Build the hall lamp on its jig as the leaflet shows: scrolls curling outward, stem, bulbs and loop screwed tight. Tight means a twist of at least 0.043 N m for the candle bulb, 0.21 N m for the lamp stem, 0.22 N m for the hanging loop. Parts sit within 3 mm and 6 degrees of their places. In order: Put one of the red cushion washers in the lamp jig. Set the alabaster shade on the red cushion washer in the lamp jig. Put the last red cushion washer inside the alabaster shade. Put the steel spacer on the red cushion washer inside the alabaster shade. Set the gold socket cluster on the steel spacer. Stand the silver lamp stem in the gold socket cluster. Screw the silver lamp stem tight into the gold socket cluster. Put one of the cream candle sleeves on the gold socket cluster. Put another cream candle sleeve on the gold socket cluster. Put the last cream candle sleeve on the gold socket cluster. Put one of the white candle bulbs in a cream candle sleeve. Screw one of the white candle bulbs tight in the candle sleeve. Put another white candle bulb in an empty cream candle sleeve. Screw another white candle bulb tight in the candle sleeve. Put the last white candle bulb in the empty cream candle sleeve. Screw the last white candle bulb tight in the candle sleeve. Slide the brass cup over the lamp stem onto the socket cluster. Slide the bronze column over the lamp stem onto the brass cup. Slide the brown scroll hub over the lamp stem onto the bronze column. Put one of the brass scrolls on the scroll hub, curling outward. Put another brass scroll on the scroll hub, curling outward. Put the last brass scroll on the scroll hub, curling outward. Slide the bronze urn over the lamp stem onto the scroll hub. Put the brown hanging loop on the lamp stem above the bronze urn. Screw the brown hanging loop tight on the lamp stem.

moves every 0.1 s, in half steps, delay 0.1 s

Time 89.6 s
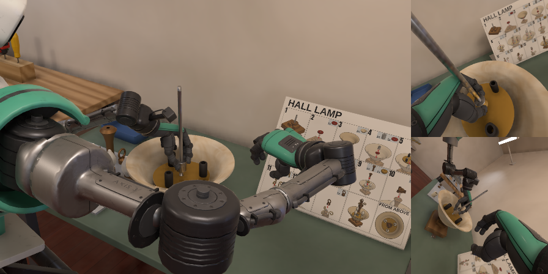C528 R534626453490581557438450560028t515525624i524568625m506569625r490540566l479539560e499588356 L486653501526596487447503415021t514471624i524437625m507434625r490457556l478458551e385639513

L500510500
L498510501
L498510501
L497510500
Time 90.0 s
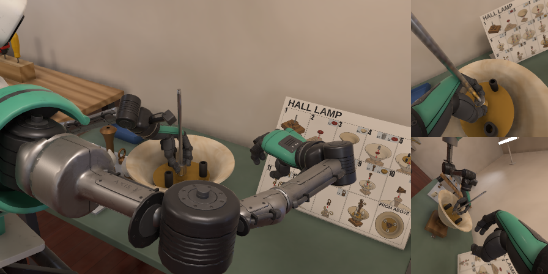C528 R534626453490581557438450560028t515525624i524568625m506569625r490540566l479539560e499588356 L486655501526596487447503415021t514471624i524437625m507434625r490457556l478458551e384640512

L497508500
L498506501
L500498500
L500498500500500500500
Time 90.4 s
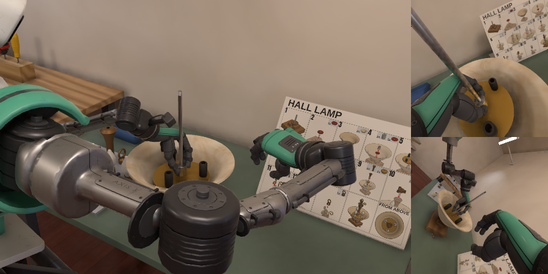C528 R534626453490581557438450560028t515525624i524568625m506569625r490540566l479539560e499588356 L486656501526596487447504415021t515471624i524437625m507434625r490457556l478458551e383640512

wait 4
L498500501t501486496i499505499m500508497
L498498501t500496499i500501500m500502499
Lt500501500i500499500m500499500
L500494503t500501500i500499500m500499500
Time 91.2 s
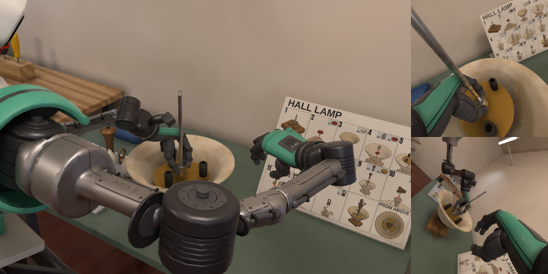C528 R534626453490581557438450560028t515525624i524568625m506569625r490540566l479539560e499588356 L486656501526596487447503415022t515472625i525436625m507433625r490457556l478458551e383640512

L495478504t500502500i500498500m500498500
L492460506500498500500t500502500i500498500m500498500
L488446510497486505500t500507500i500494500m500494500r500501502l500501501e526478510
L486438511493474511500t500508500i499492500m500493500r500502504l500502504e541460518
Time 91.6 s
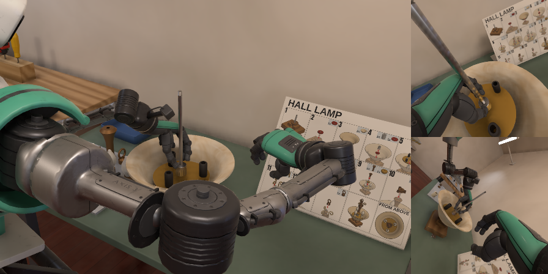C528 R534626453490581557438450560028t515525624i524568625m506569625r490540566l479539560e499588356 L485650502526596488449503414027t515474625i525433625m507430625r490457556l478458551e384639513

L486438509493470511500i499493500m500495500r500501503l501503504e546452522
L485442504493472511500r500501506l501501505e544452519
L484444503493474511500i500498500e539444523
L486440501492474509500l500500503e532394559
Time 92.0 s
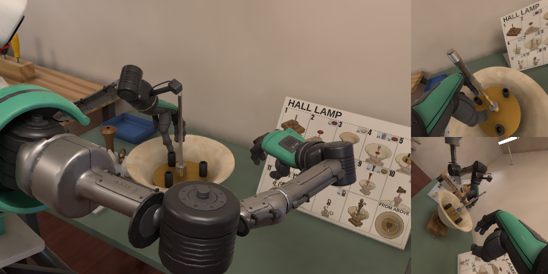C528 R534626453490581557438450560028t515525624i524568625m506569625r490540566l479539560e499588356 L481638504522597488468495405041t515482625i524426625m507425625r490459561l479461556e392630517

L480432504489468512500r500500502e524338581
L475420510487462513500r500500502l500500502e517318569
L475408510483458514500e512322537
L481396505480452514500r500500502e512332508
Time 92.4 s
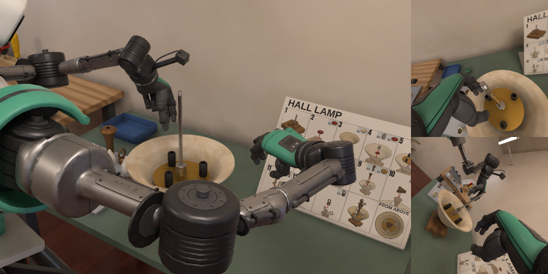C528 R534626454490581557438450560028t515525624i524568625m506569625r490540566l479539560e499588356 L477623504518597485492487401042t515482625i524425625m507425625r490459565l478461559e398601530

L492386499476444512500r500501501l500500501e513342484
L508392494472440510500e515362465
Re500500500 L526410494471440508500e524392450
L543444493473444504500e534432444
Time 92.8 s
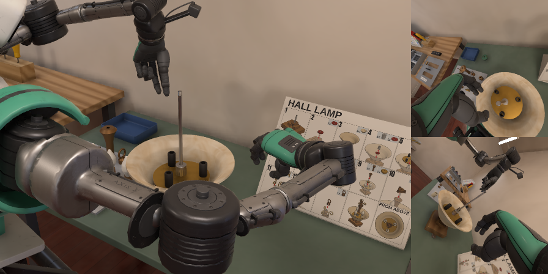C528 R534626453490581557438450560028t515525624i524568625m506569625r490540566l479539560e499588356 L477600504519595475534470411042t515482625i524425625m507425625r490460566l478461560e400569528

L549484494477454500500e533466452
L537520495485468497500e520486474
L522538498492480496500e508496491
L509540498496492498500e497498500
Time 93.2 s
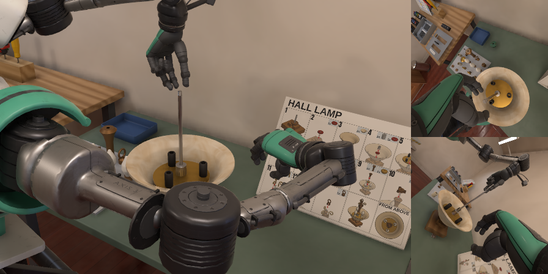C528 R535626453490581557438450560028t515525624i524568625m506569625r490540566l479539560e499588356 L486599502527591469559459430042t515482625i524425625m507425625r490460566l478461560e407559518

L500534497e500496500
L499518498
hold
hold
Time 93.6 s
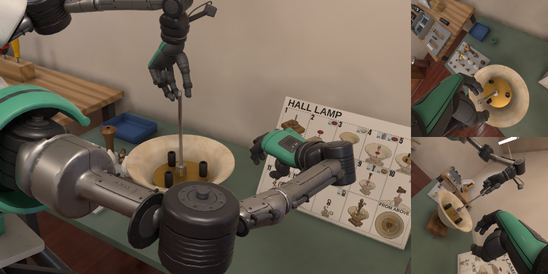C528 R534626453490581557438450560028t515525624i524568625m506569625r490540566l479539560e499588356 L486605502528591468560458432042t515482625i524425625m507425625r490460566l478461560e407559518

hold
L496500498t500495500i500504500m500504500
Lt500494500m500505500
L499500498500504500500t500494500i500504500
L499500498500508500500t500495500i500504500m500505500
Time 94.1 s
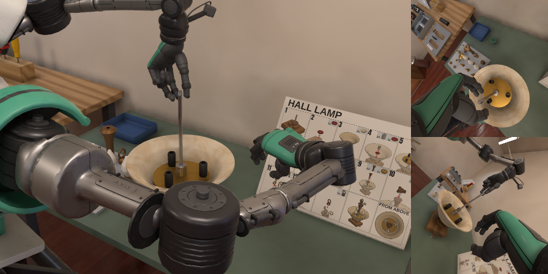C528 R534626453490581557438450560028t515525624i524568625m506569625r490540566l479539560e499588356 L486605502527591468559458431034t515477625i524428625m507428625r490460566l478461560e406559518

L499500498500510500500t500495500i500504500m500505500
L499500498500514500500t500495500i500504500m500505500
L499500498500518500500t500495500i500504500m500505500
L500500500500524500500t500495500i500504500m500505500
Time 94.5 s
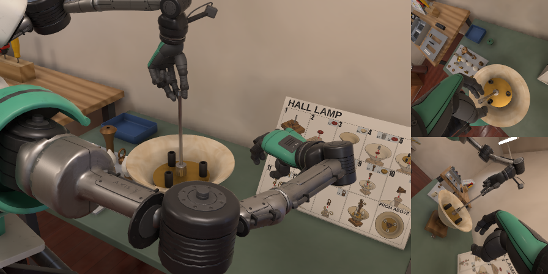C528 R534626453490581557438450560028t515525624i524568625m506569625r490540566l479539560e499588356 L485605501524591466553458426023t515472625i524433625m507434625r490460566l478461560e406559519

L501500502500536500500t500495500i500504500m500505500
L503500500500552500500t500495500i500504500m500505500
L504500502500578500500t500495500i500504500m500505500e488498510
L504500502500600500500t500495500i500504500m500505500
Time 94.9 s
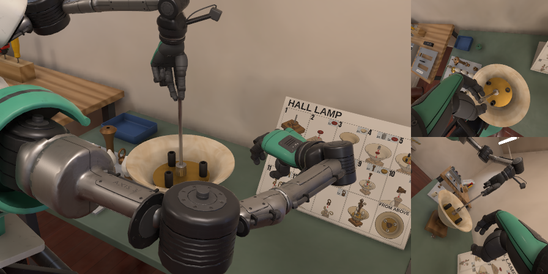C528 R534626453490581557438450560028t515525624i524568625m506569625r490540566l479539560e499588356 L486605501512591460526458413012t515466625i524438625m507440625r490460566l478461560e405560520

L504500499500610500500t500494500i500505500m500505500
L506500498500610500500t500500499i500505500m500505500
L506500498499612498500i500503500m499500500e490512513
L505500496499612498500t500492497i499502499m499502498l501500499
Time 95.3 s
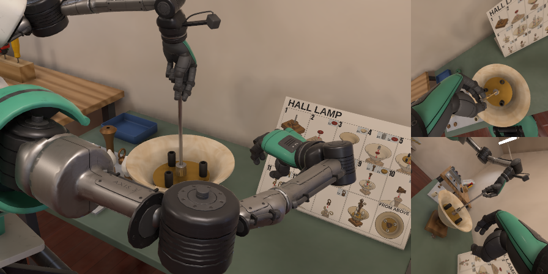C528 R534626453490581557438450560028t515525624i524568625m506569625r490540566l479539560e499588356 L486605501479591463456458421005t516464625i524442626m507445626r490460566l478461560e403562523

L502500493500612500500t501484495i499504498m499504497r500500497l501500498
L502500493500612500500t501481494i498506497m500506497l501500497
L501500494499612498500i498507497m500506497r500500497e504516502
L501498494499610498500r500500497l500500498
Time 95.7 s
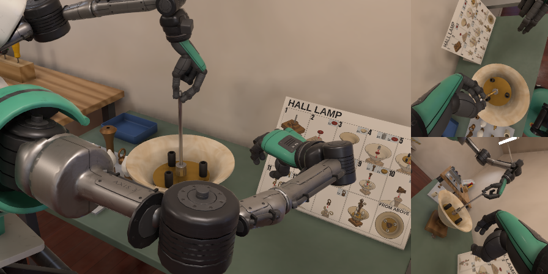C528 R534626453490581557438450560028t515525624i524568625m506569625r490540566l479539560e499588356 L485605501458590491412457479000t517460624i524442625m506447624r490460563l479460557e404566524

L501498494500610500500r500500497l500500498
L499498493500612500500r500500497l500500498
L498498491500612500500r500500497l501499498e516512487
L497498493500612500500e520508484
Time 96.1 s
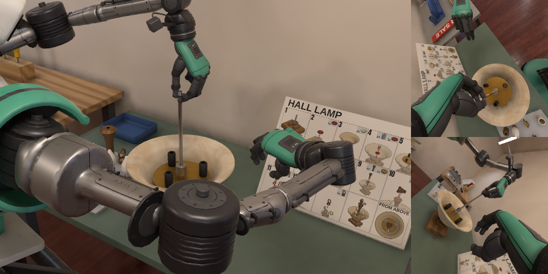C528 R534626454490581557438450560028t515525624i524568625m506569625r490540566l479539560e499588356 L485605501465591524425458550000t518459624i523441625m506447624r490460560l479460555e406569523

L495498494500614500500r500499498l500499498e522508482
L495498494500614500500e519506482
L493498495501612502500e520506481
L493498495501612502500r499499498l500499498e516498482
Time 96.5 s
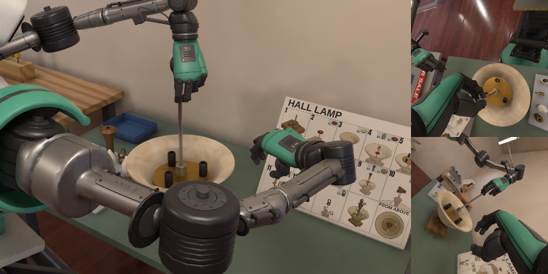C528 R534626454490581557438450560028t515525624i524568625m506569625r490540566l479539560e499588356 L486605501495591542486458590000t518459624i523441625m506448624r491460558l479459553e410571520

L492498496500612503500e510486484
L490498498501608502500e504474489
L493498498501590502500r500498499e498474491
L494496499501566502500
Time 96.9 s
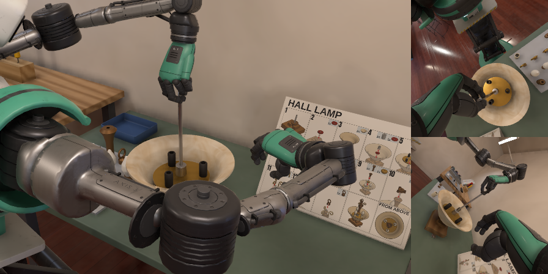C528 R535626454490581557438450560028t515525624i524568625m506569625r490540566l479539560e499588356 L486605501526590534554457572000t518459624i523442625m506448624r490459556l478458551e411569517

L494496499501536502500e497488497
hold
hold
hold
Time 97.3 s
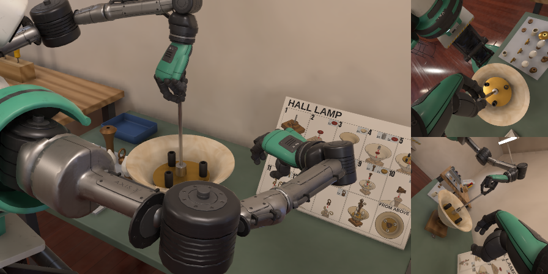C528 R535626454490581557438450560028t515525624i524568625m506569625r490540566l479539560e499588356 L486605501533591527569457558000t518459624i523442625m506448624r490457556l478458551e411566516

L497498500500500500500
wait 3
L499498498500500500500
hold
hold
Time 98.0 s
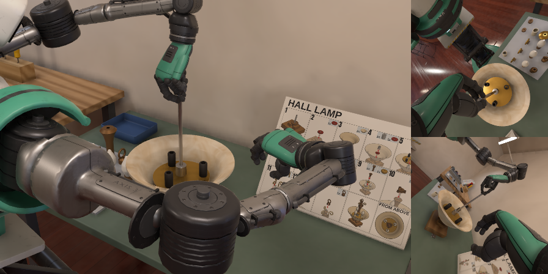C528 R534626454490581557438450560028t515525624i524568625m506569625r490540566l479539560e499588356 L486605501533591526570458558000t518459624i523441625m506448624r490457556l478458551e411566516

hold
Lt498487495i499507498
L496498498500496500500t499494498i500503499m500502499
L493498498503492500500t500501500i499500500m500499500
L493498498503488500500i500499500
L495498497500476500500t500501500i500498500m500498500
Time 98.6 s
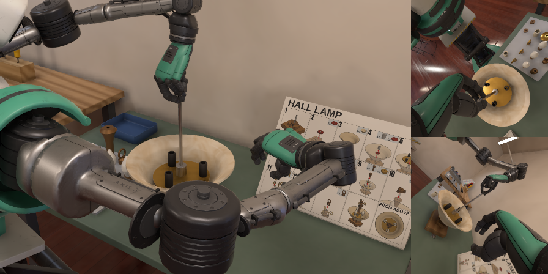C528 R535626454490581557438450560028t515525624i524568625m506569625r490540566l479539560e499588356 L486605501532591528568458560001t519461624i523441625m506448624r490457556l478458551e411566516

L497498497500440500500t500501499i500497500m500497500
L500498497500404500500t500501499i500497500m500496500e492496506
L503498497500386500500t500500499i500498500m500496500
L504498499500380500500i500501500m500496501e486488511
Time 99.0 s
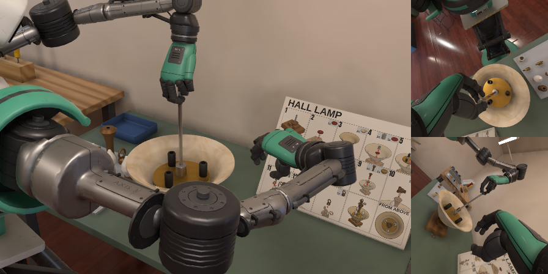C528 R534626453490581557438450560028t515525624i524568625m506569625r490540566l479539560e499588356 L485605501514591540530458585007t518464624i524438625m505445623r490457556l478458551e411566517

L506498501500380500500i500503500
L505498503500380497500t500498500
L504500505500380497500e474482519
L502498506499380498500
